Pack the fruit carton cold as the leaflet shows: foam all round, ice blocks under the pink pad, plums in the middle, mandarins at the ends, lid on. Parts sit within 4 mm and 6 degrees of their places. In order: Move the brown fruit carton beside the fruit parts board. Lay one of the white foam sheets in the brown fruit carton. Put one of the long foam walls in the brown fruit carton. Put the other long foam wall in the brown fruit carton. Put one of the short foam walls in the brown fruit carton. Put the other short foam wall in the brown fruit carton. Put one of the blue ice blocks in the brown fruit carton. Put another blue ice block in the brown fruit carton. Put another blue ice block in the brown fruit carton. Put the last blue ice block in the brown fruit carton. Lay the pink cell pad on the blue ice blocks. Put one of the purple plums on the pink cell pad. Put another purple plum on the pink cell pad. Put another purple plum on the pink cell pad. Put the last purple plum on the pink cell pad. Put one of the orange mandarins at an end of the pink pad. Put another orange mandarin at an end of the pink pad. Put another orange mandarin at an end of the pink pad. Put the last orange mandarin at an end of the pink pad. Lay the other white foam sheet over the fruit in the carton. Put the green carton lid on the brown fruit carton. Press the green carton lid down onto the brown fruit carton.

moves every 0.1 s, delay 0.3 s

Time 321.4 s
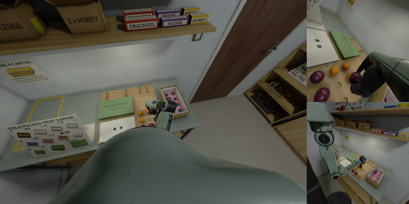C557 R497681348497600503431496573025t520525648i519586650m508554576r487552568e499665252 E488557

R539498531500505500500
R540498531500505499500
R540498531501506499500
R540497532501506499500
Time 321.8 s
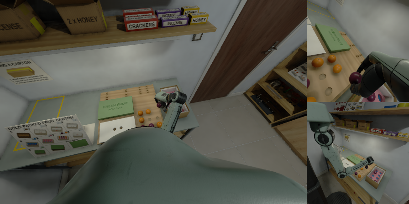C557 R515680363496600502438496578025t520525648i519586650m508554576r487552568e506663267 E488557

R540497533501506499500
R540497534501506499500
R539498533500505499500
R536503530501505499500
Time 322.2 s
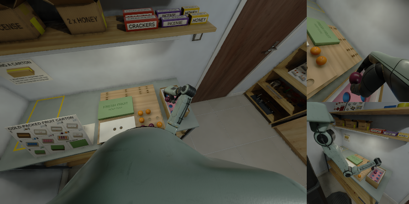C557 R533679377497600502444496583025t520525648i519586650m508554576r487552568e516658280 E488557

R532511526501505499500
R522520518501504499500
R510528508
R502531501
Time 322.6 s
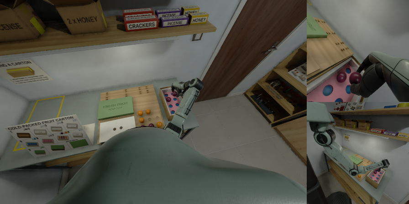C557 R549680390497600502451496587025t520525648i519586650m508554576r487552568e526649292 E488557

R499528499
R499523500
R500520500
R500516500
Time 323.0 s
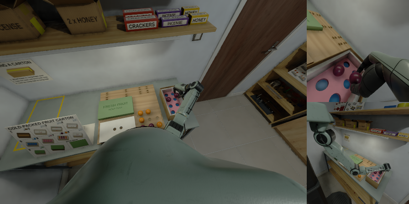C557 R554691394497600503453496588025t519525648i519586650m508554576r487552568e528647295 E488557

R500513499
R499509499
hold
R500500500
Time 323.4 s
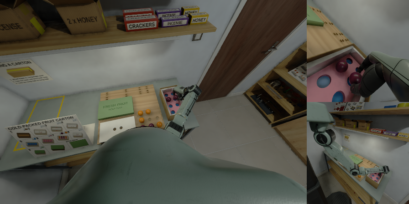C557 R554700394497600503453496588025t519525648i519586650m508554576r487552568e528648294 E488557

hold
hold
hold
R499501500
R498502500
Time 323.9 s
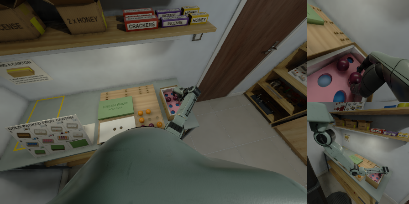C557 R554701394498600503453496588025t519525648i519586650m508554576r487552568e527648293 E488557

R498502500
hold
hold
hold
Rt501505499i501495499
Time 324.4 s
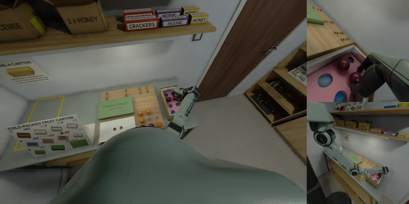C557 R553702394498600503453496588025t519525648i519586650m508554576r487552568e527648293 E488557

Rt500501500i500499500
Rt500499500i500501500
hold
Rt500499500i500501500
Rt500499500i500501500
Rt500495500i500505500m500500501r500500501
Rt500493500i500508500m500499506r500498505
Rt500495500i500506500m500498509r500497508
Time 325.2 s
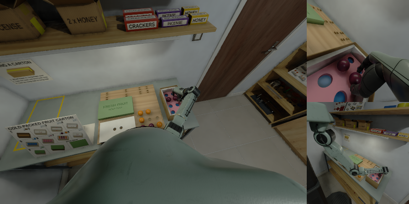C557 R553702394498600503453496588028t519524649i519588650m508554576r487552568e527648293 E488557

Rm500498509r500497508
Rm500500507r500499506
Rr500499504
Rm500500503
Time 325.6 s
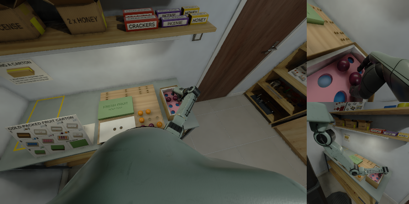C557 R553702394498600503453496588037t519518649i519595650m508553582r487550572e527648293 E488557

hold
Rr500500501
hold
hold
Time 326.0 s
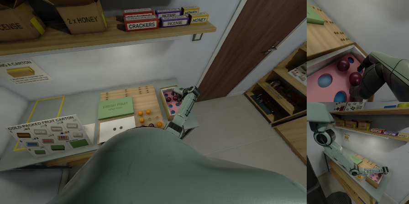C557 R553702394498600503453496588037t519517649i519595650m508552589r487548579e527648293 E488557

R500495499
R500490499
R499483500
R499476501
R500469500
R497466498
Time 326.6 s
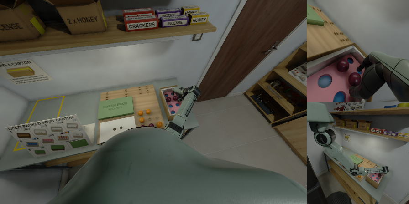C557 R554700393498600503453496588037t519517649i519595650m508552590r487548580e527648293 E488557

R486471488500498501500
R473479478500496501500
R466490472501496501500
R463497470501496502500
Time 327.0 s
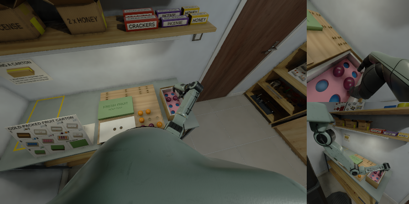C557 R553687393498600504453496588037t519517649i519595650m508552590r487548580e527648294 E488557

R462501469500495502500
R461501470500495501500
R461502470501495501500
R461502469501495502500
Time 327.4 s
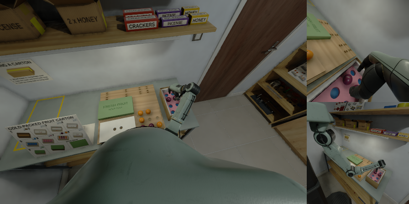C557 R539681382497600506448493585037t519517649i519595650m508552590r487548580e520655285 E488557

R460503469500495502500
R461504470500496502500
R461506471501496502500
R462508472501495502500
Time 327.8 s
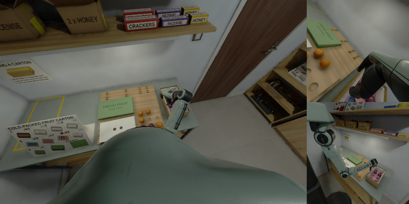C557 R522681369495600507442491581037t519517649i519595650m508552590r487548580e510661271 E488557

R465508475500496501500
R469508478500497501500
R476508481501497501500
R483507484501497501500
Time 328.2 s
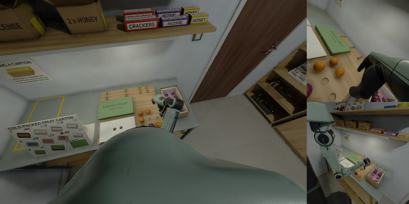C557 R505684356493599508438489577037t519517649i519595650m508552590r487548580e501665257 E488557

R488506488
R492504493500499501500
R495502497
R498500499
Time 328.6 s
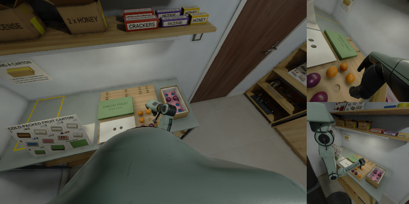C557 R494687348492599509434488574037t519517649i519595650m508552590r487548580e497666246 E488557

hold
hold
B499500500
B491500500
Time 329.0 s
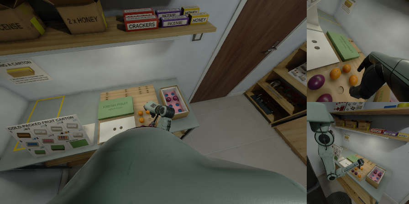C557 R491688346491599509434487574037t519517649i519595650m508552590r487548580e496666243 E488557

B478500500
B466500501
B461500501
B463500500
B472500500
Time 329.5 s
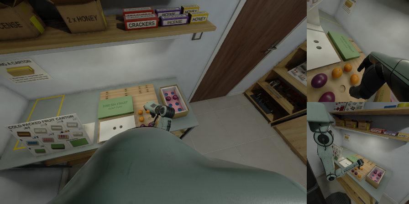C557 R491688345491599508434488574037t519517649i519595650m508552590r487548580e496665241 E488557

B487500500
hold
hold
hold
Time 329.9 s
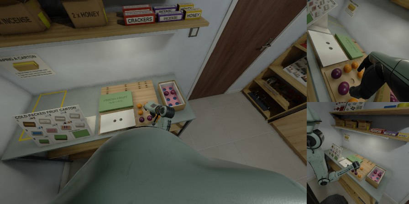C557 R491687346491599510434487574037t519517649i519595650m508552590r487548580e495666245 E488557

hold
R500504498
R500511500
R500519500
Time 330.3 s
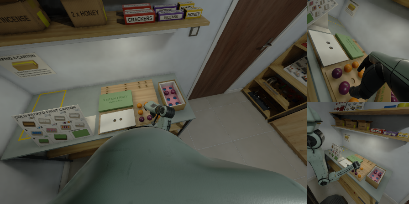C557 R491688345491599509434487574037t519517649i519595650m508552590r487548580e496666242 E488557

R500524499
R500527498
R501526498
R501522499
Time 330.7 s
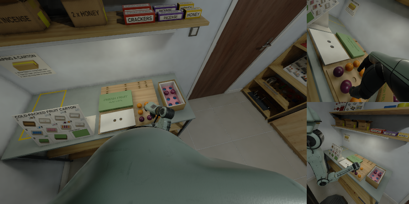C557 R491692345491599509434487574037t519517649i519595650m508552590r487548580e495666241 E488557

R500518501
R500514501
R500511499
R500506499
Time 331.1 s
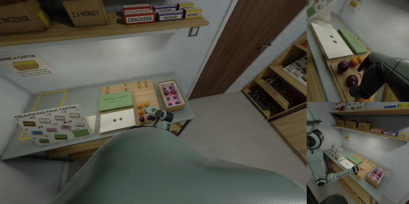C557 R491704345491599509434487574037t519517649i519595650m508552590r487548580e494665239 E488557

hold
hold
R500501501
R500502501
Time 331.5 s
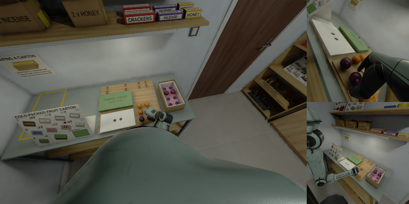C557 R491709345491599509434487574037t519517649i519595650m508552590r487548580e494665238 E488557

hold
hold
hold
Rt500503500i500496500
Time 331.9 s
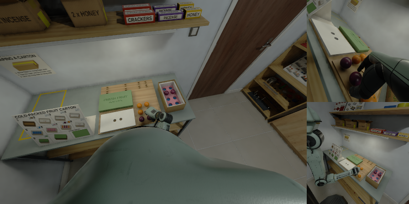C557 R491709345491599509434487574037t519517649i519595650m508552590r487548580e494665238 E488557

Rt500507500i500493500
Rt500510500i500490500
Rt500511500i501489500
Rt500501500i500499500
Rt501501499i501496499m500500499r500500499
Rt501505499i501492498m500500496r500500497
Rt501509498i501490498r500500496
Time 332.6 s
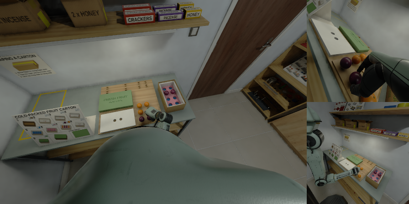C557 R491709345491599509434487574027t519524649i519588650m508552589r487548580e494665238 E488557

Rm500500496
Rt500510499i501490499m500500496r500500496
Rt500510499m500500496
Rm500500496r500500497
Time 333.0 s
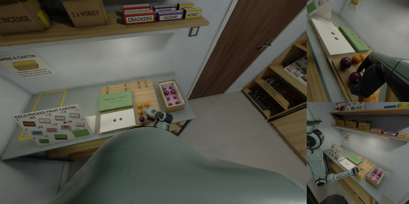C557 R491709345491599509434487574026t520524648i520587650m508552586r487548577e494665238 E488557

Ri501490498m500500496r500501497
R500497501
R500492501m500500497r500501497
R500485501
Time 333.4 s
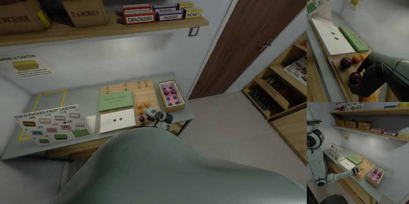C557 R491709345491599509434487574025t520525649i520586650m508552582r487548573e494665238 E488557

R501480500m500501498r500501497
R501473500
R500466499500499501500
R501461501m500501499r500502499
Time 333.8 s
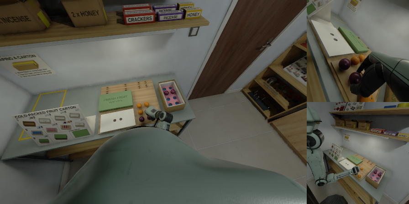C557 R492706345491599509434487574025t520525649i520585650m508552578r487549570e494665239 E488557

R506458507
R514465516
R525479528
R531490535
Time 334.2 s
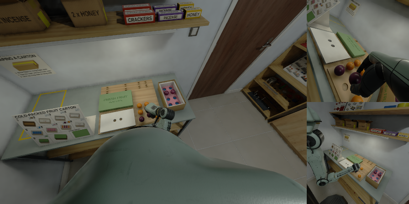C557 R492691346491599510433486573025t520525649i520585650m508553576r487551568e495666242 E488557

R533493538
R534495537
R535497535500499499500
R534497534
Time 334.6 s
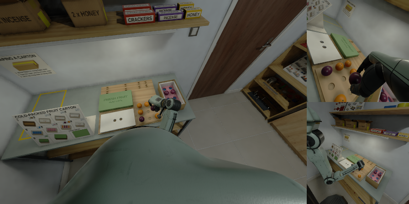C557 R501681356490599509433487573025t520525649i520585650m508554576r487552567e502665258 E488557

R534497535
R534496537
R534496537
R533500534501500499500
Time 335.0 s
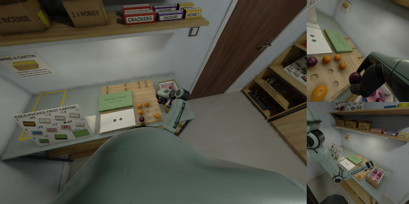C557 R517679372490599508432487572025t520525649i520585650m508554576r487552567e511660276 E488557

R528509529
R519520520
R508528509
R501530501
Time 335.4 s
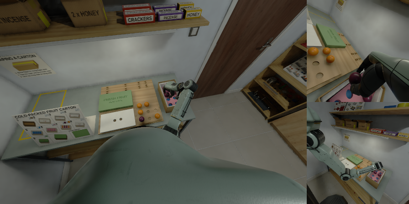C557 R532679388490599508432487572025t520525649i520585650m508554576r487552567e522651291 E488557

R499528499
R499524499
R500519500
R500516500
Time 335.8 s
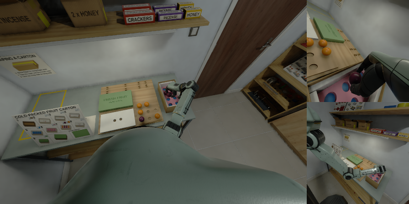C557 R537689393490599508432487572025t519525649i520585650m508554576r487552567e525648294 E488557

R500512500
R499508499
R500503500500500500500
hold
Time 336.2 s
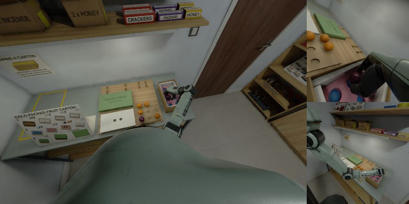C557 R537698393491599509432487572025t519525649i520585650m508554576r487552567e524649294 E488557

R500499500
hold
R500501500
R500504501
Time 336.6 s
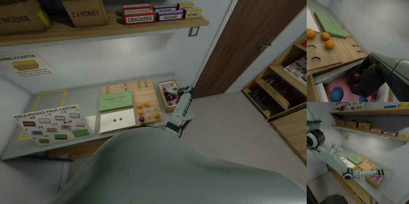C557 R537701393490599509432487572025t519525649i520585650m508554576r487552567e524649294 E488557

R501504501
hold
R500500500
hold
